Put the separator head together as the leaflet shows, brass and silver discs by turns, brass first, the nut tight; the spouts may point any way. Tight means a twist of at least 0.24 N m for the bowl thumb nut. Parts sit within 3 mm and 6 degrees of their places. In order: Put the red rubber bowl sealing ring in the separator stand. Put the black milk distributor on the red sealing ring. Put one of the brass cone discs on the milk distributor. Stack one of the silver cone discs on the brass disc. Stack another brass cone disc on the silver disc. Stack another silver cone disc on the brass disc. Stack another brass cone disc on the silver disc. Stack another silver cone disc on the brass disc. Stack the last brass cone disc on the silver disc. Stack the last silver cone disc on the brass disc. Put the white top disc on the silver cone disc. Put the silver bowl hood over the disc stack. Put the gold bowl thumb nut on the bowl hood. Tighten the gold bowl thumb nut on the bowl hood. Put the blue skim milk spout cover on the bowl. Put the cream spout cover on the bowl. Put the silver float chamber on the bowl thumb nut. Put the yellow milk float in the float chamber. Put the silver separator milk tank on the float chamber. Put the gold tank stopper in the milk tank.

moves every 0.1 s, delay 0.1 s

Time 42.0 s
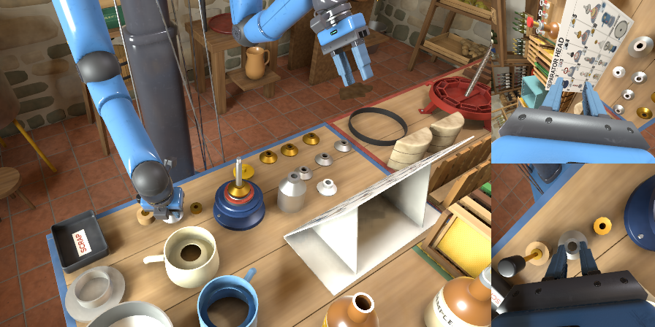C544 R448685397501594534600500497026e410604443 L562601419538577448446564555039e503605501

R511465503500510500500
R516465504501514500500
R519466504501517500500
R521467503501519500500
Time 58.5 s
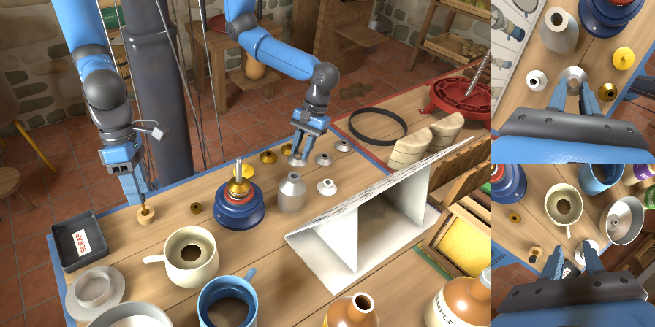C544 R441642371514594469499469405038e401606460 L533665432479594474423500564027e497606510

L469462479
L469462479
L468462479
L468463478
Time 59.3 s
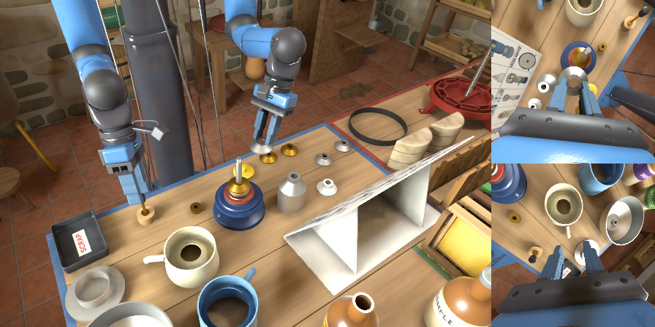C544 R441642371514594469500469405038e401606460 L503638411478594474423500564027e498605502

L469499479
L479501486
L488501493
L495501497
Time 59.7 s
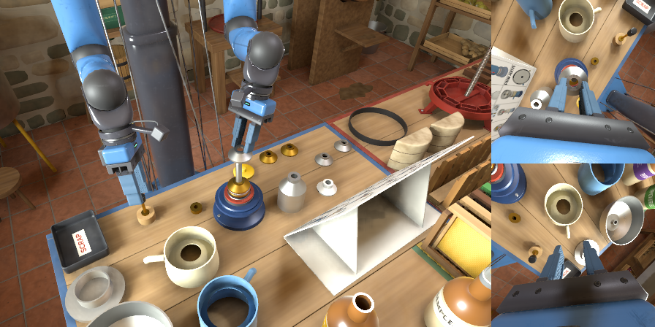C544 R441642371514594469500469405038e401606460 L495639406478594474423500564027e497605497

hold
hold
hold
hold
L500507501
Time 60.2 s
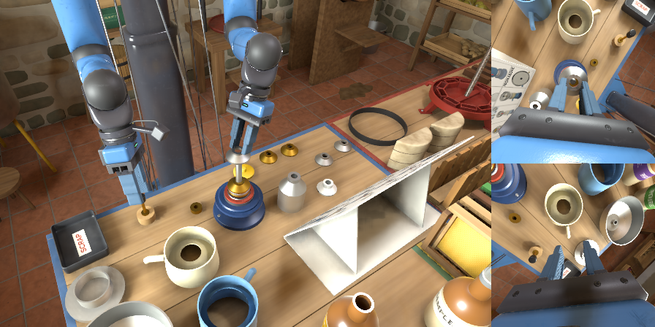C544 R441642371514594469500469405038e401606460 L495639405478594474423500564027e497605497

L501515502
L501519502
L501519501
L500522500
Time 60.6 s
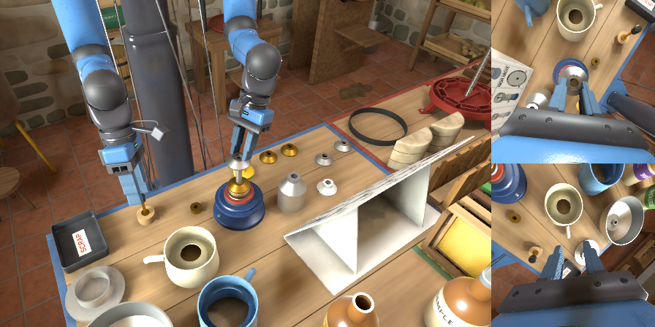C544 R441642371514594469500469405038e401606460 L495648406478594474423500564027e497605499

L500526500
L500529501
L500530501
L500523500
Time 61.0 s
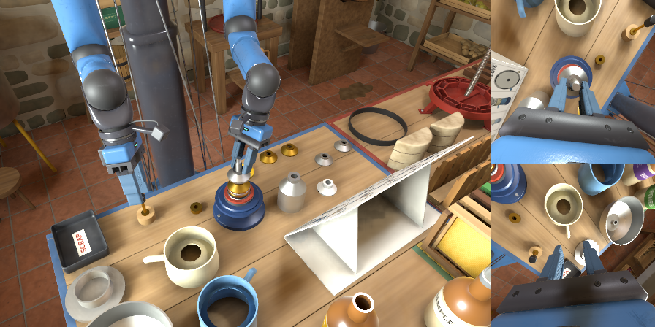C544 R441642371514594469500469405038e401606460 L495659406478594474423500564027e496605501

L500515500500500500515
L500508500500500500512
L500503500
hold
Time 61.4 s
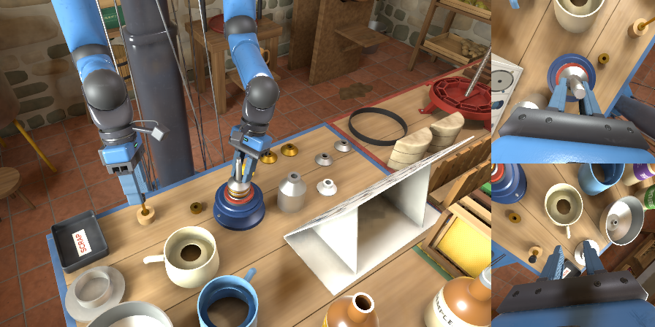C544 R441642371514594469500469405038e401606460 L495664406478594474423500564027e497605500

hold
hold
hold
L505490506
L511481513
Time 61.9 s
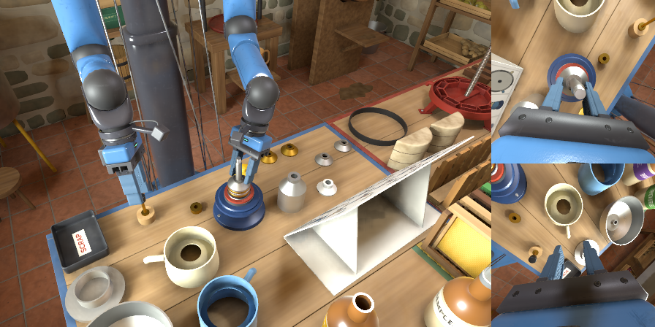C544 R441642371514594469500469405038e401606460 L496663406478594474423500564039e496605501

L519480523500501500500
L526484532500503500508
L528493535501508499500
L526504535501513498500
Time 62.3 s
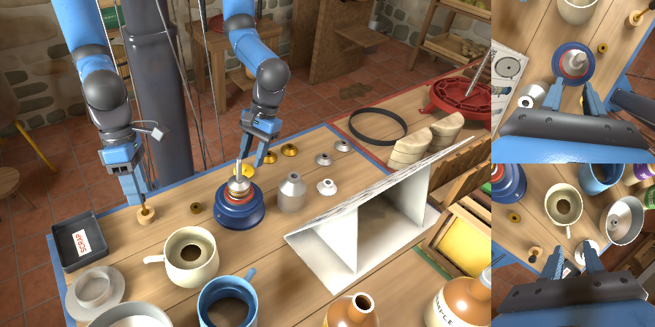C544 R441642371514594469500469405038e401606460 L506655420477594475427500569039e495606510

L524512534501515498500
L523516534502517499500
L523517533502518499500
L522517533501517499500
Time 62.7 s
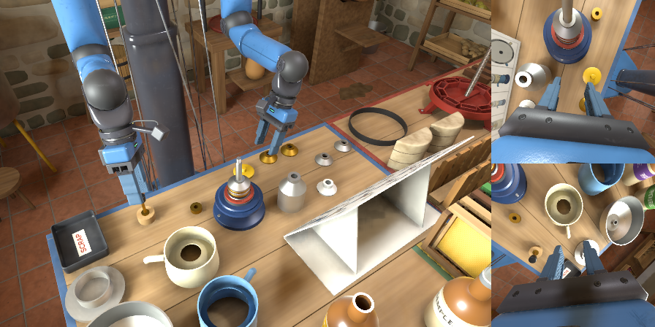C544 R441642371514594469500469405038e401606460 L517662435473595483447500584047e493606515

L522517533501517500500
L523517533501518500500
L523517533500518500500
L523517533500517500500
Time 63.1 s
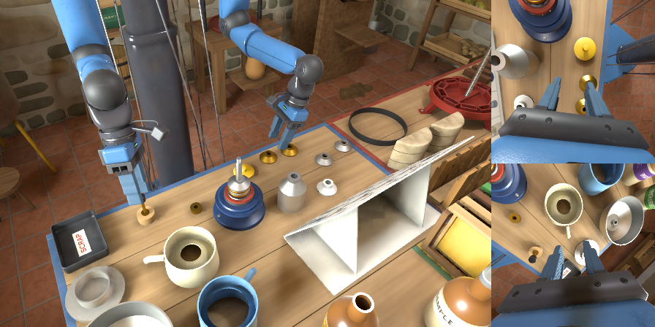C544 R441642371514594469500469405038e401606460 L526669450469595491471500596047e492606515

L523516532501517500500
L522516531501517501500
L519517528500515501500
L515517522500512501500
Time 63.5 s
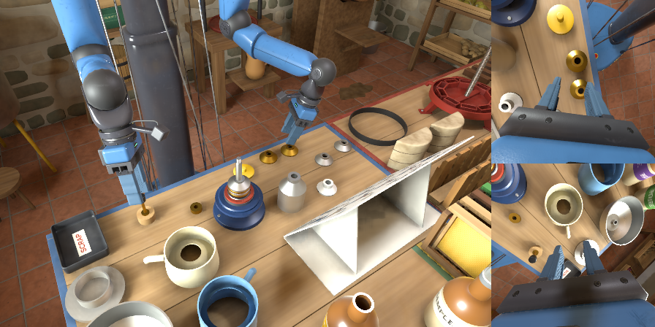C544 R441642371514594469500469405038e401606460 L536676463466594498495500600047e494606513

L509514513500507500500
L504510505500503500500
L501505502
hold
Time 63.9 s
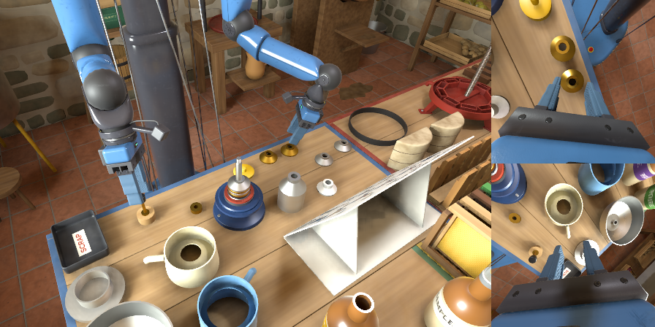C544 R441642371514594469500469405038e401606460 L538681467465594500502500600047e495606512

L500500500
hold
hold
L500511500
L500522500
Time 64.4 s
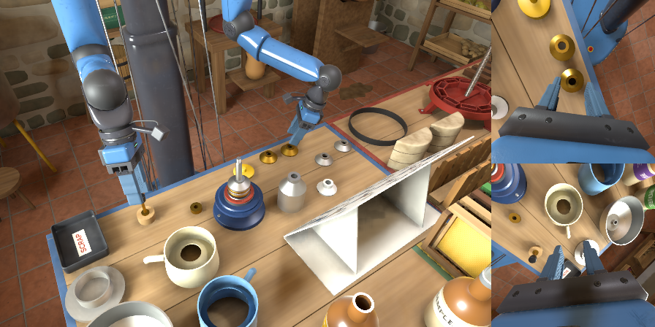C544 R441642371514594469500469405038e401606460 L538682467466594500502500600047e496606511

L500521500
L501515500500500499460
L500509500500500499460
L499504500500500500460
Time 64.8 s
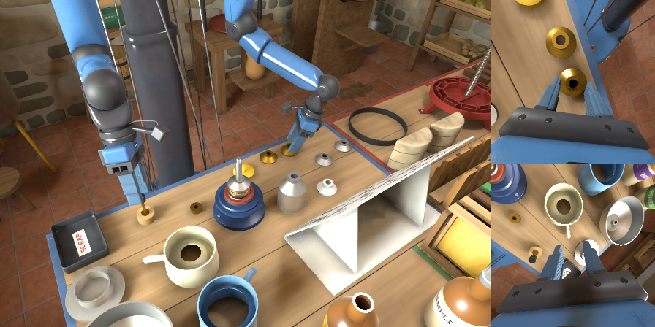C544 R441642371514594469500469405038e401606460 L538690467466594501502500600047e498606510

hold
hold
L500499501500500500466
L500501501
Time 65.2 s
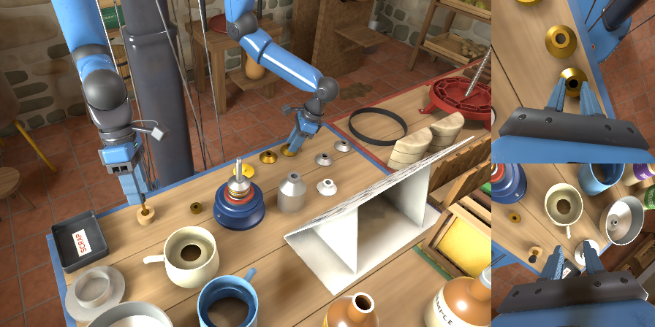C544 R441642371514594469500469405038e401606460 L538690467466594501502500600029e498606510

hold
hold
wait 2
L500488500
L498475498500499500500
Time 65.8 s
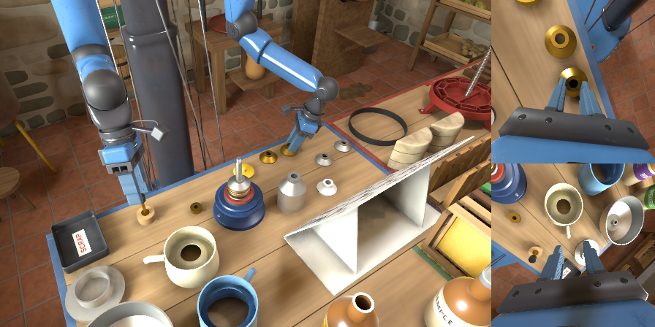C544 R441642371514594469500469405038e401606460 L538687467466594501501500600028e497606510

L492466490500495500500
L486462480500491500500
L480463473500487501500
L476466468500484501500
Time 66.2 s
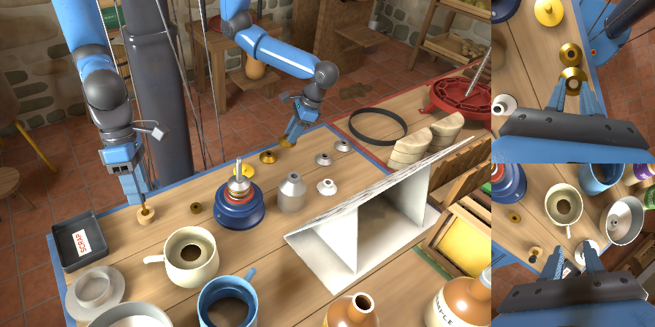C544 R441642371514594469500469405038e401606460 L531671457467594495486500599028e493606514

L475468466500483501500
L475468465500483501500
L475467465499483501500
L475467465499483501500
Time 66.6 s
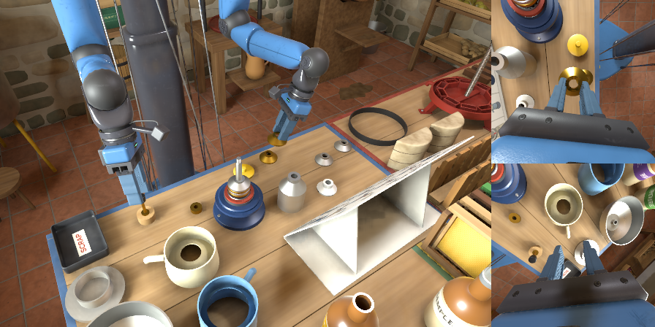C544 R441642371514594469500469405038e401606460 L521657442469594487461500592028e493606515

L475467465500483501500
L475467465500483500500
L475468465499483500500
L474471463499484501500
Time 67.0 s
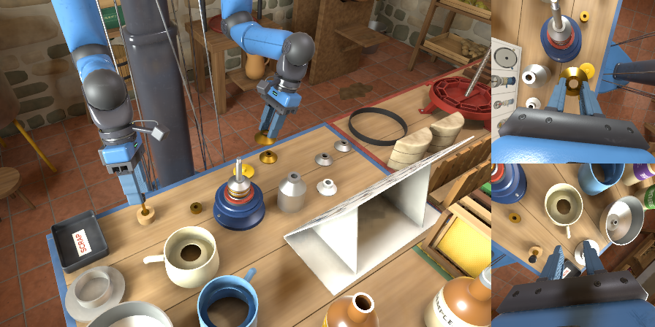C544 R441642371514594469500469405038e401606460 L511644429473594480441500581028e495606511

L472479461500486501500
L471487461500487501500
L474494464499490500500
L479500470499493500500
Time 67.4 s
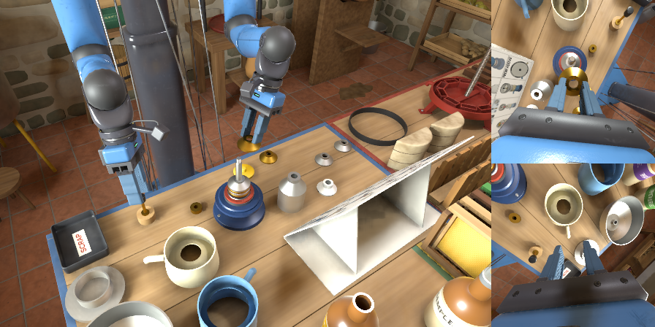C544 R441642371514594469500469405038e401606460 L499638412477594476427500568028e497605501

L485501480499495501500
L492501489
L497500496500499500500
hold
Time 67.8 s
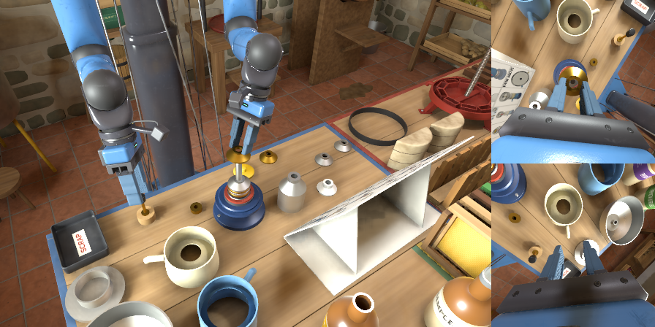C544 R441642371514594469500469405038e401606460 L495639406478594474423499564028e497605497

L500500500
hold
hold
hold
L500507500
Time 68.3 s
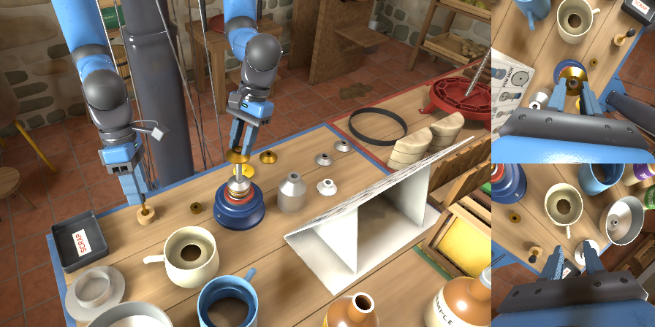C544 R441642371514594469500469405038e401606460 L495639405478594474424500564028e497605497

L501515500
L501518501500500499500
L500518501
L500521500
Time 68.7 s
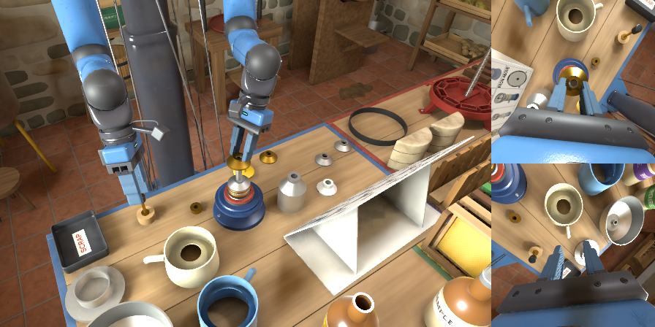C544 R441642371514594469500469405038e401606460 L495648406479594475424500564028e497605499

L500524500
L500526500
L500526500
L500521500
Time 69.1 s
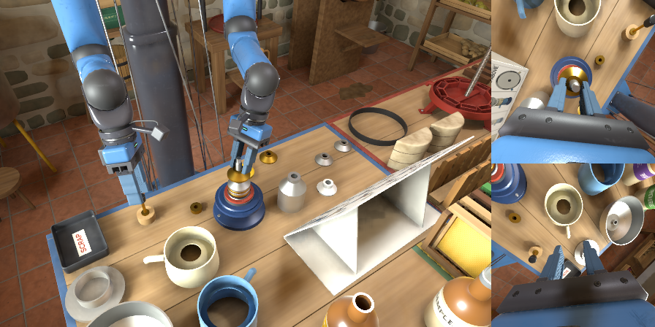C544 R441642371514594469500469405038e401606460 L495658405478594475424500564028e496605500

L500513500500500500515
L500507500500500500511
hold
hold
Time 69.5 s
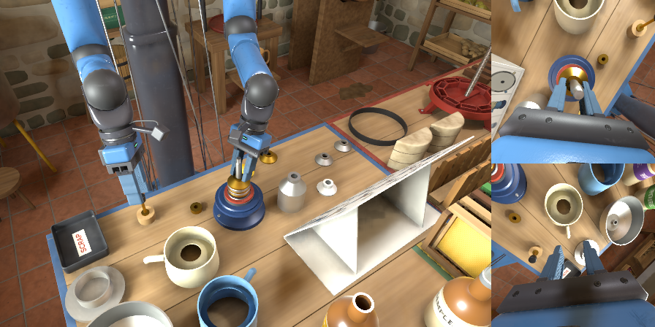C544 R441642371514594469500469405038e401606460 L495662405478594475424500564037e497605500

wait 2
L500500501
hold
L500500500
hold
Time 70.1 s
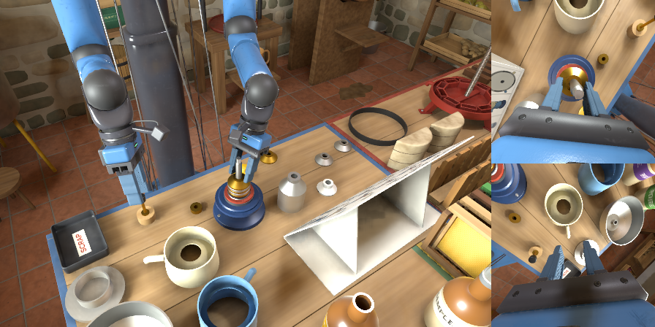C544 R441642371514594469500469405038e401606460 L495662406478594475424500564039e496605500

L501498501
L505490506
L511482513
L520480522
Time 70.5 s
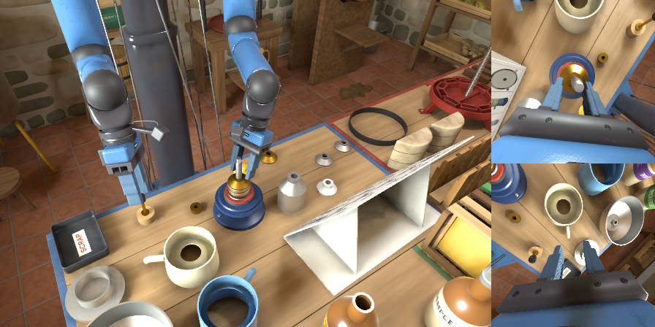C544 R441642371514594469500469405038e401606460 L498658408478594474423500564039e496605502

L529483530500500500508
L535495532
L539506530
L540513528
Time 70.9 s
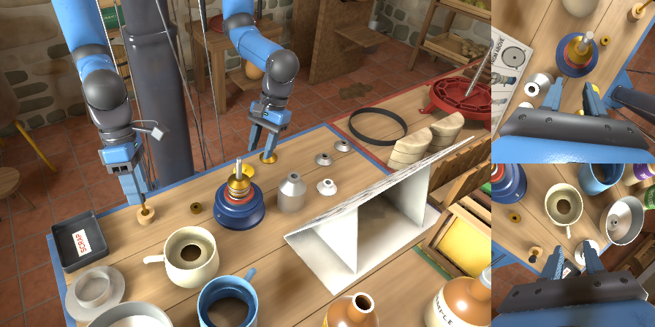C544 R441642371514594469500469405038e401606460 L512655422478594474423500564039e495606511

L541517526500499500500
L541519525
L542518525
L542518526
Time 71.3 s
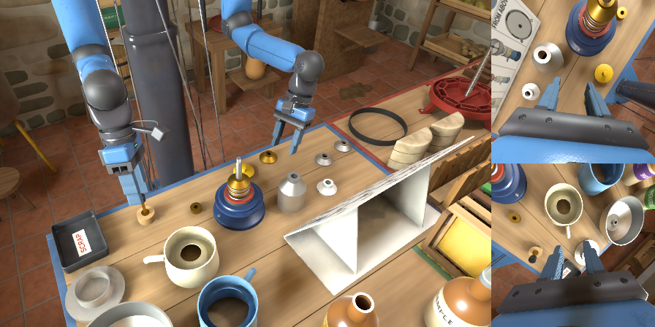C544 R441642371514594469500469405038e401606460 L532663435478594473423500564047e495606512

L542518526
L542518526
L541519525
L542519525500499499500
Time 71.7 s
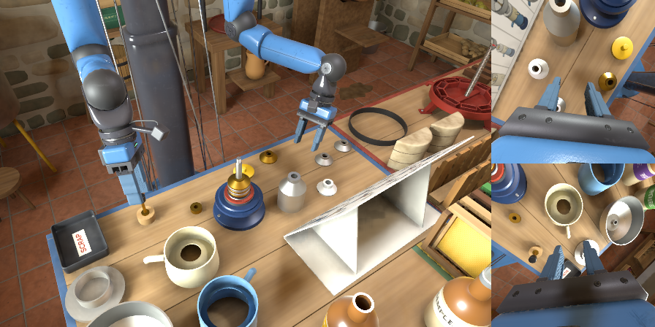C544 R441642371514594469500469405038e401606460 L548670445478594473423500564047e499606509

L540518525
L534518521
L527517516
L516514510
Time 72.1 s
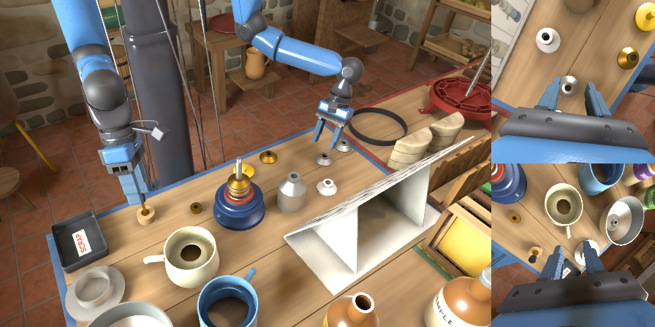C544 R441642371514594469500469405038e401606460 L564679455478594473422500563047e507605506

L507510504
L502505501
hold
hold
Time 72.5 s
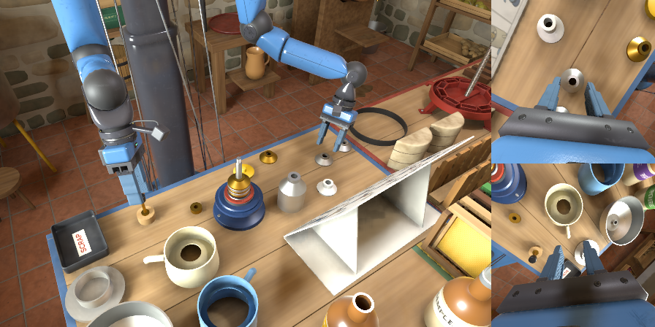C544 R441642371514594469500469405038e401606460 L565681455479594473422500563047e508605505

hold
hold
L500511500
L500522501501499501500
L500521501
